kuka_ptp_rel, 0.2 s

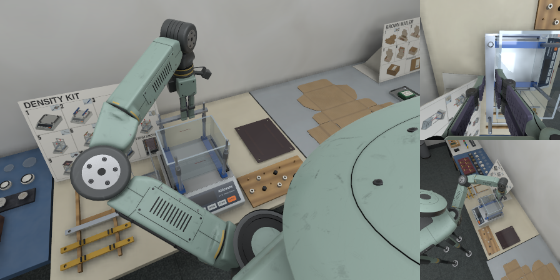R joints -40 116 71 94 62 105 42, 679 -112 1056, 0 0 -100, -97 24 0, 18. Torso joints 606. Base. Camera 207 156 1542, 51 -40 -76, -60 -80 1

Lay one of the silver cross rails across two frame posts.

GRIP(30.3)
